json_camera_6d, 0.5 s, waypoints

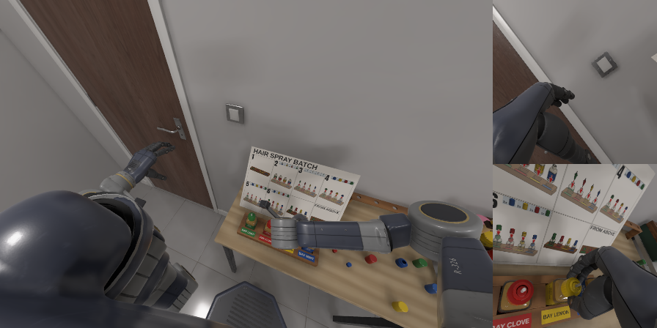R 170 254 619, -3 67 74, 81 -42 42, 18, tips 8 30 123, 25 63 125, 6 63 125, -10 43 56, -22 42 51. L -286 -5 596, 27 -1 96, -27 96 9, 96, tips 15 12 123, 21 -106 124, 4 -106 125, -13 -107 122, -28 -104 102. Base. Camera 732, 0 -67 -74
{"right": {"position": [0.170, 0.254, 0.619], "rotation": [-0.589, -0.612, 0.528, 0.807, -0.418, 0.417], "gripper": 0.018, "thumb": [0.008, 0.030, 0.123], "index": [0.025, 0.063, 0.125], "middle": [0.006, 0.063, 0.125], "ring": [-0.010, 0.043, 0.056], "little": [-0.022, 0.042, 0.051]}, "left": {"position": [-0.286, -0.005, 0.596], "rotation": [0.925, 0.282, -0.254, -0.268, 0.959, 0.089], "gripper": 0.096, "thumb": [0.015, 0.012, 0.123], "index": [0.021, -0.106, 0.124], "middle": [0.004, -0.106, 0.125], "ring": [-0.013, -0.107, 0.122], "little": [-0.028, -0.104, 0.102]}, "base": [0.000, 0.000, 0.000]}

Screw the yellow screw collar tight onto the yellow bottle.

{"right": {"position": [0.170, 0.254, 0.620], "rotation": [-0.582, -0.615, 0.532, 0.813, -0.411, 0.413], "gripper": 0.026, "thumb": [0.008, 0.025, 0.123], "index": [0.025, 0.068, 0.125], "middle": [0.006, 0.067, 0.125], "ring": [-0.010, 0.044, 0.056], "little": [-0.021, 0.042, 0.051]}, "left": {"position": [-0.287, -0.005, 0.597], "rotation": [0.925, 0.283, -0.254, -0.268, 0.959, 0.089], "gripper": 0.096, "thumb": [0.015, 0.012, 0.123], "index": [0.021, -0.106, 0.124], "middle": [0.004, -0.106, 0.125], "ring": [-0.013, -0.107, 0.122], "little": [-0.028, -0.104, 0.102]}, "base": [0.000, 0.000, 0.000]}
